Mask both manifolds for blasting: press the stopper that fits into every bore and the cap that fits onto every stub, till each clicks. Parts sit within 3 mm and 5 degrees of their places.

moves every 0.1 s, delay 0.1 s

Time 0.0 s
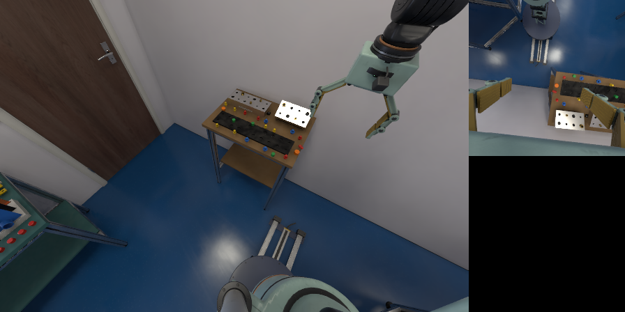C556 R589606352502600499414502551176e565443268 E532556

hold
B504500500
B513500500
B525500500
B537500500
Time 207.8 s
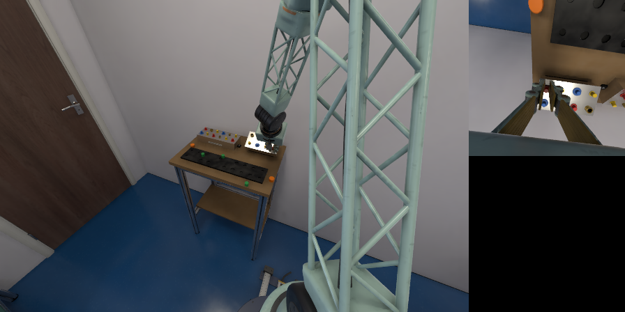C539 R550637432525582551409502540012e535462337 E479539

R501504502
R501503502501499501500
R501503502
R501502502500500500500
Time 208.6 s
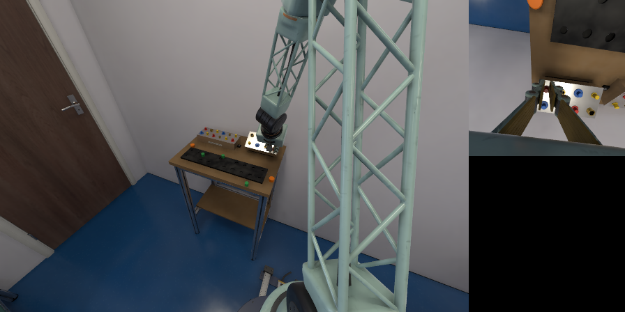C539 R550640434524582551408502540012e535464340 E479539

R501502501
hold
R501502501
hold
R501503502
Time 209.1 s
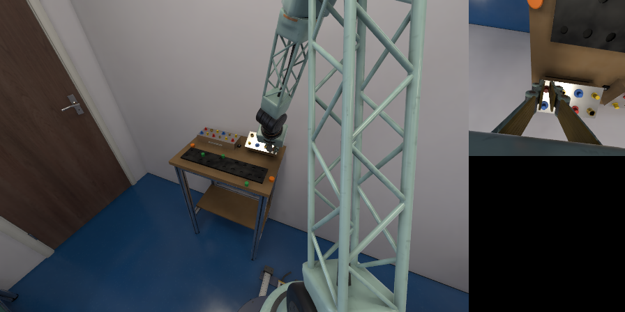C539 R550640434524582552408501540012e535464340 E479539

hold
R500500500
hold
hold
hold
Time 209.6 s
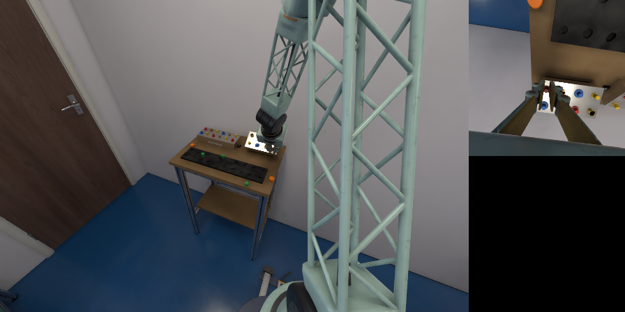C539 R550640434524583551408502540012e535464340 E479539

hold
hold
R501499500
hold
R500498499
hold
hold
R500500500
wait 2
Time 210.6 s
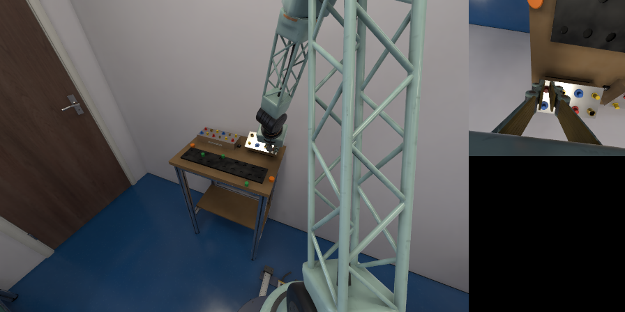C539 R550640434524582551408502540012e535464340 E479539

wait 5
R500500500500500500510
hold
hold
hold
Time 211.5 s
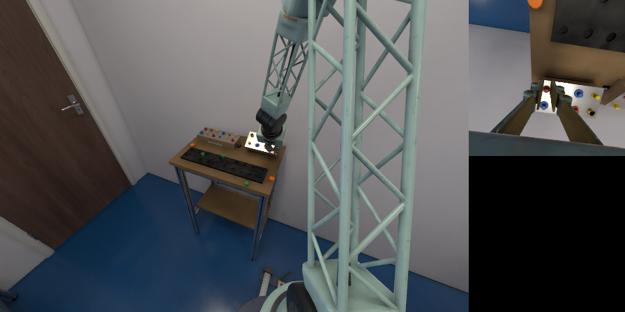C539 R550640434524582551408502540022e535464340 E479539

hold
hold
R498494497
R496488492499500501504
R496488484496500502500
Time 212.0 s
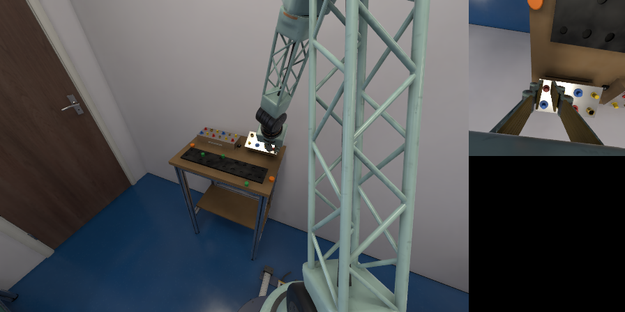C539 R550637432524583551408501540023e535462337 E479539

R496493480493500503500
R497499481492500503500
R498502484493500503500
R499505486494500503500
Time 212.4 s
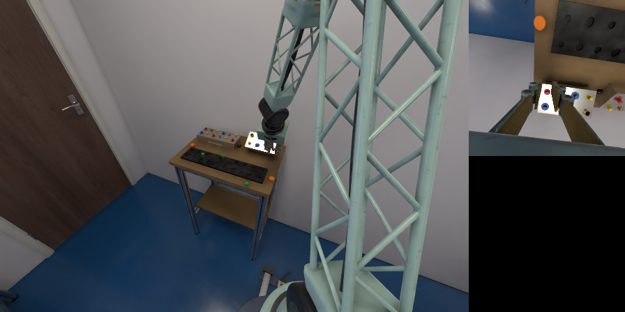C539 R548636424520588543408502540026e536459330 E479539

R499505485494500503500
R499505486493500502505
R499505486493500502500
R499506485494500503500
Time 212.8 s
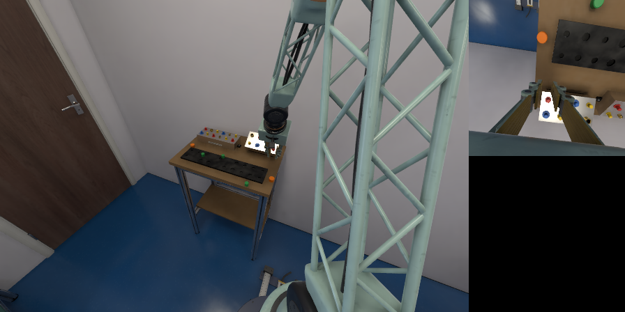C539 R548637418517592535408502540027e538458329 E479539

R498505485494500503500
R498505486494500503497
R498506486493500503500
R498506483493500503500
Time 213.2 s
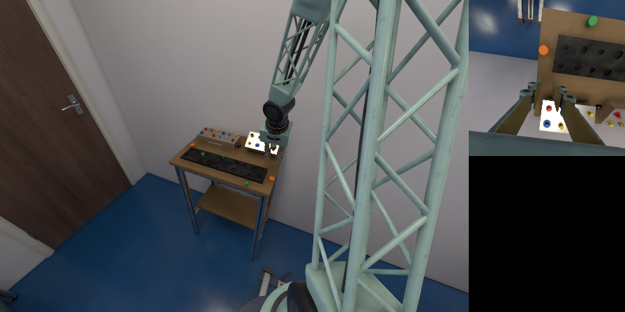C539 R547639412514595527408502540030e539457328 E479539

R497505481492500503500
R497504480491500503505
R497506478490500505500
R496508472488501506505
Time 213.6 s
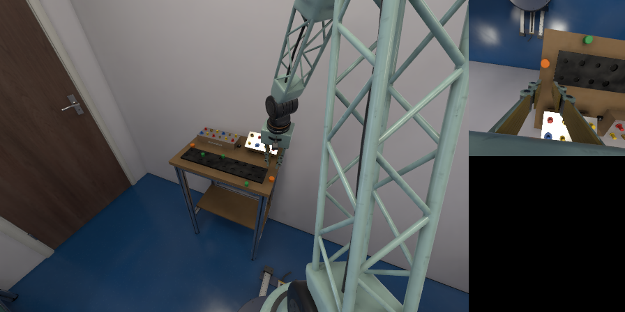C539 R546641403509598516408502539033e541457328 E479539

R496508473487500506500
R496509479489500505500
R499510488492500503500
R500510494495500502500
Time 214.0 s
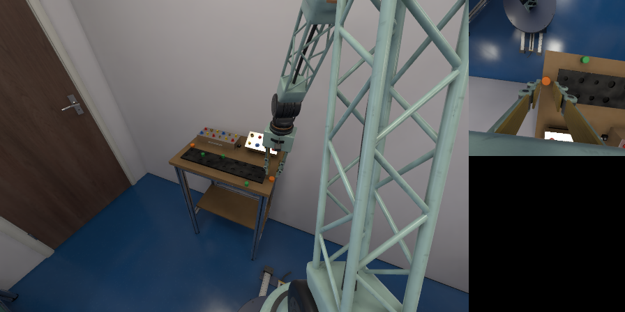C539 R545644394503600501408502539034e543459332 E479539

R500508498
hold
hold
hold
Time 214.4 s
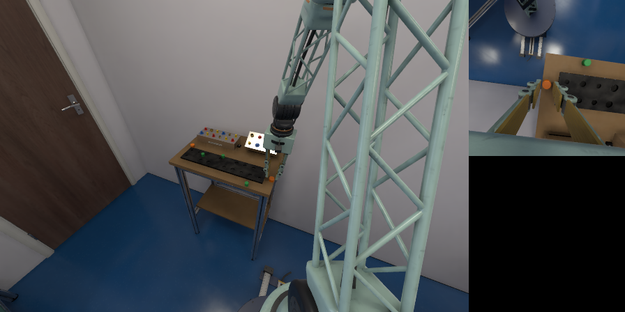C539 R545646394502600499408502539034e543460334 E479539

R500503500
R500507500
R500509500
R500509500
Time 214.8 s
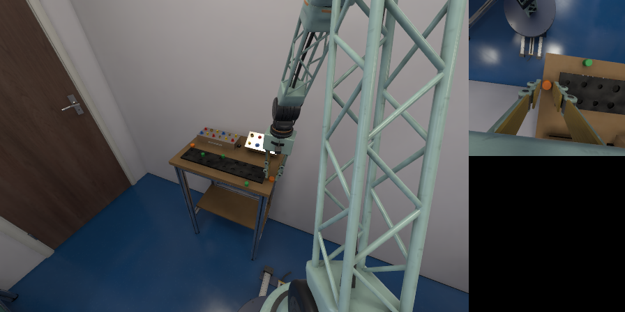C539 R545649394502600499408502539034e543462337 E479539

R500507500
R500505500
R500503499
R500502500
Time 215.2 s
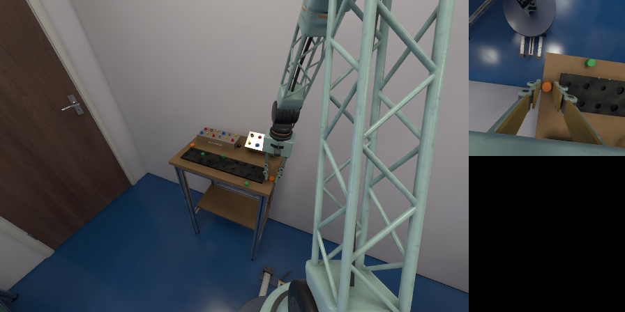C539 R545651393502600499408502539034e543463339 E479539

R500501500
hold
R500500500500500500489
hold
hold
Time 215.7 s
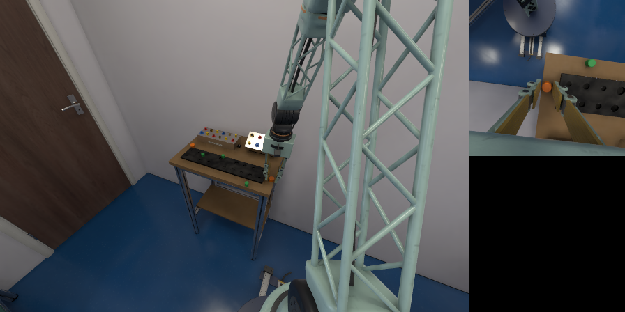C539 R545652393502600499408502539026e543463339 E479539

hold
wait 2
R500493500501500500500
R499485502502500499500
R496481508504500498500
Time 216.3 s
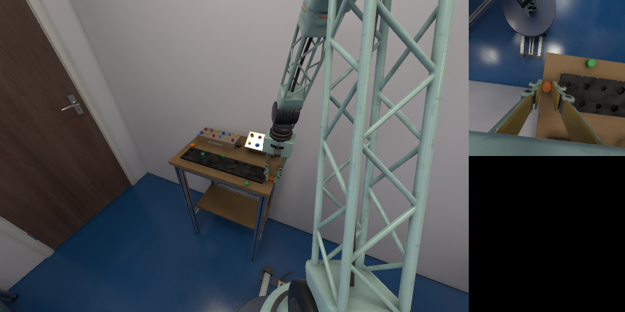C539 R545650393502600500408502540026e543461336 E479539

R492483517506499497500
R490485526507500497500
R488486532507500497500
R486488535508500496500
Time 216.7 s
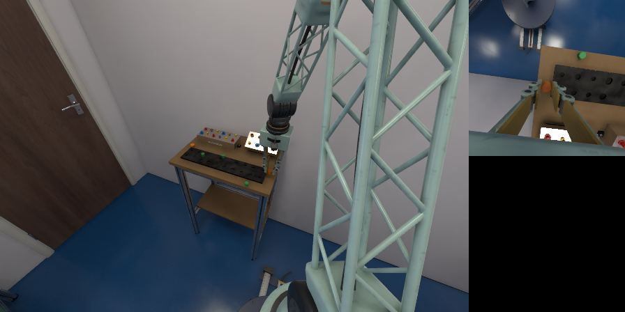C539 R541642402506599509408502540026e539459331 E479539

R486488535509500496500
R486488535509500497500
R487487535509500497500
R488487534509499497500
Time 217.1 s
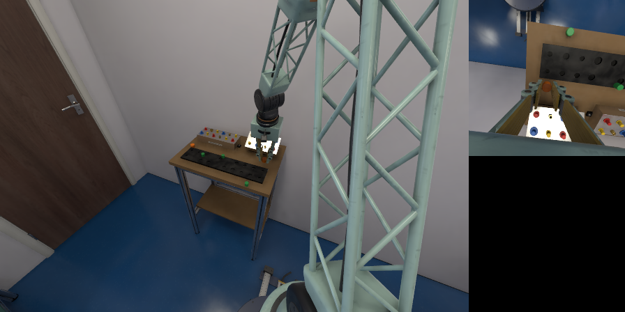C539 R535637418511597520408502540026e533459332 E479539

R488487534509499497500
R488487534509500496500
R487487534510500496500
R487487534510500496500
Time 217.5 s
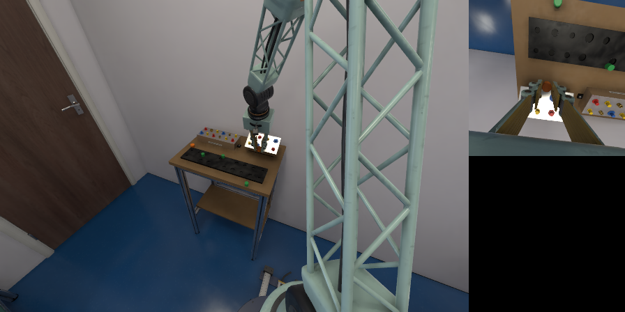C539 R529631433516594531408503540026e528461333 E479539

R486487534510500497500
R485488535509500497500
R487488534509499496500
R491493529509499496500
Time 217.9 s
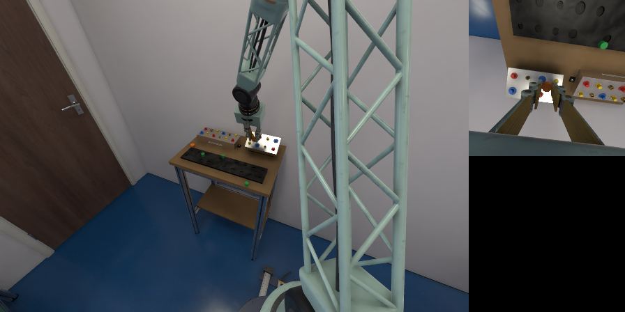C539 R522626448521588542408502540026e523463337 E479539

R496498521508500497500
R500504515507500498500
R502507509505500498500
R502505504
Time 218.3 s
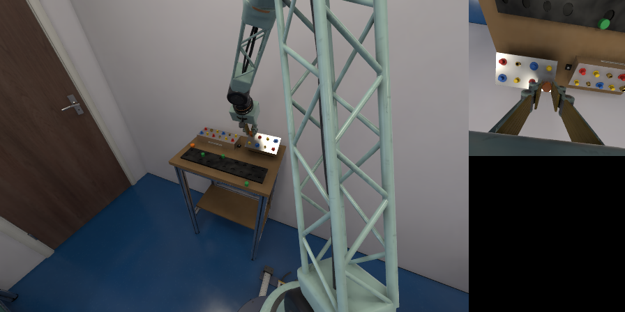C539 R521626456524583550408502540026e520466341 E479539

R501501501
hold
hold
R501500500501499500500
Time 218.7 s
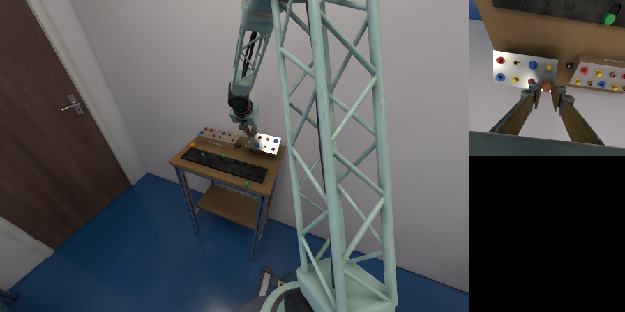C539 R521627457524582551408502540026e520466341 E479539

R501501500
R501503500
R501504501
R501503502
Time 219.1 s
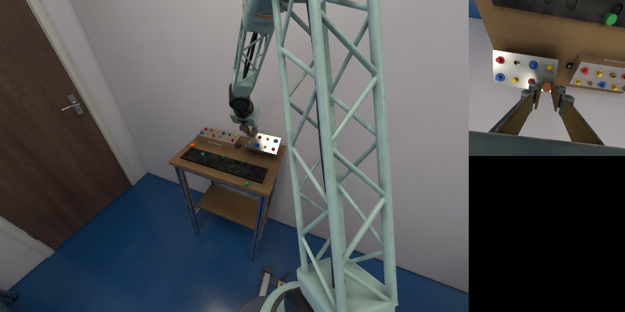C539 R521628457524582552408502539026e520467342 E479539

R501503502
R501503502
R501503502
R501503502
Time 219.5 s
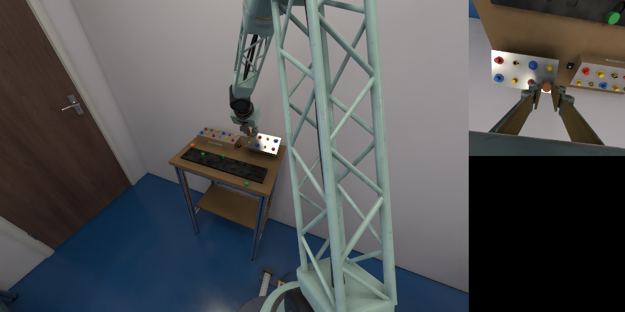C539 R522629458524582552408502539026e520468343 E479539

R501503502
R501503502
R501502501
R501502501
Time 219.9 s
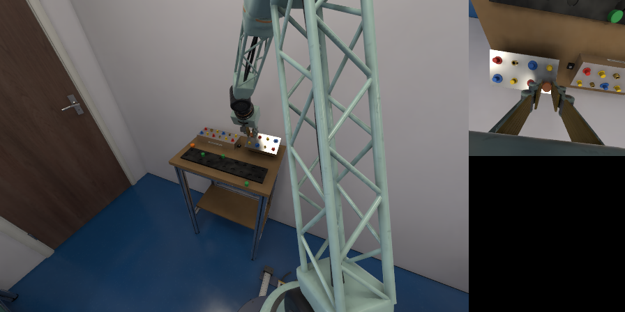C539 R522630459524582552408502539026e520468344 E479539

hold
R501502501
R501503502
hold
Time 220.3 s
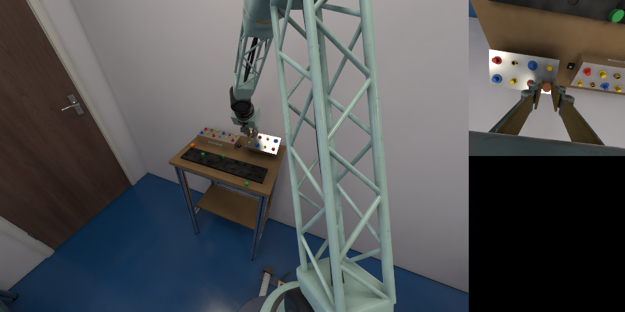C539 R522630459524582552408502539026e520469345 E479539

R500500500
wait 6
R501501501
R501502501
hold
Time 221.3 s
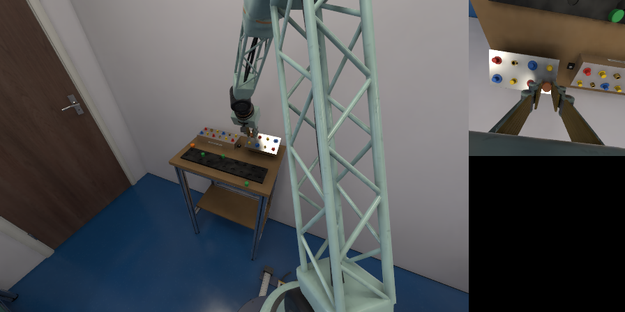C539 R522630459524582552408502539026e520468345 E479539

R501503502
hold
R501504502
hold
R502505503
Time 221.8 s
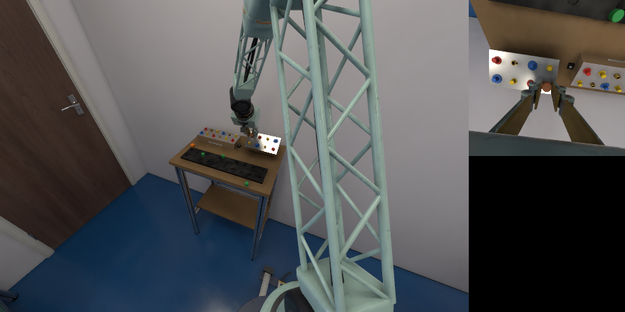C539 R522631459524582552408502539026e520469345 E479539

hold
R502504503
R502504503
hold
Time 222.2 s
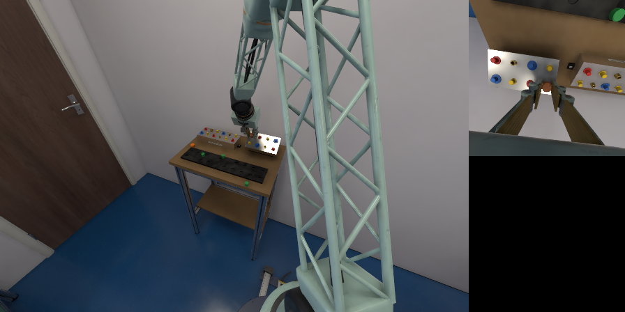C539 R522631460524582552408502539026e520469346 E479539

R502504502
hold
hold
hold
R502502501
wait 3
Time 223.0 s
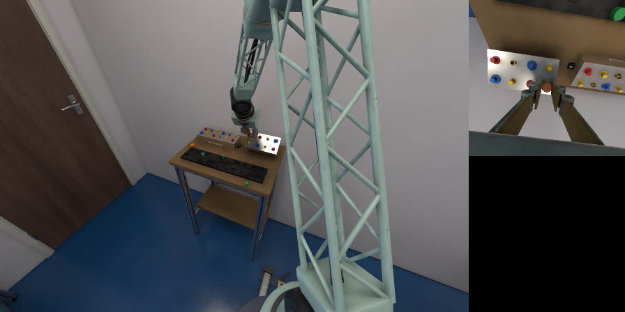C539 R522631460524582552408501539026e520469346 E479539

R501501500
R501500500
R501500499
hold
hold
hold
R501499499
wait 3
R500500500500500500500
hold
hold
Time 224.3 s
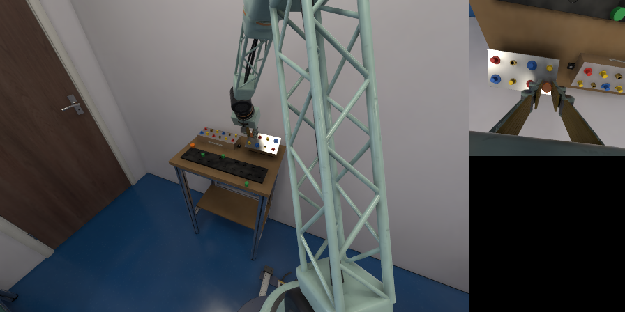C539 R522631460524582552408501539026e520469346 E479539

hold
R500500500500500500506
hold
hold
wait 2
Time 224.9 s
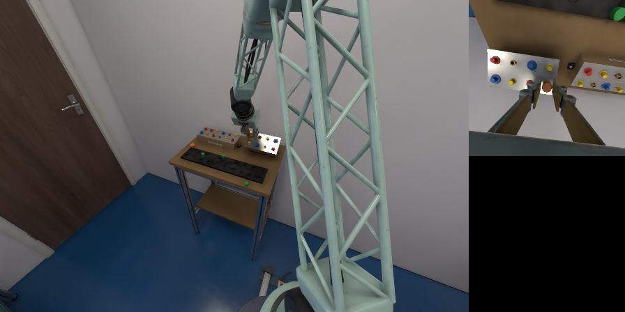C539 R522631460524582552408501539032e520469346 E479539

hold
R499494495499500500500
R497488490498500501500
R495489481496500502500
R495496473494501502500
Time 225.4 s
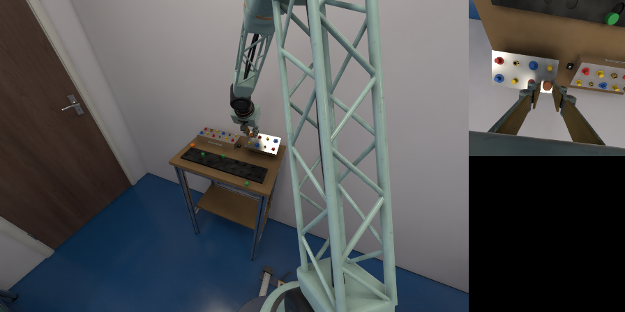C539 R521628455523584550408501539032e521466341 E479539

R495503466493501503500
R495508461491500504503
R496511461490500504503
R495510462490500504503
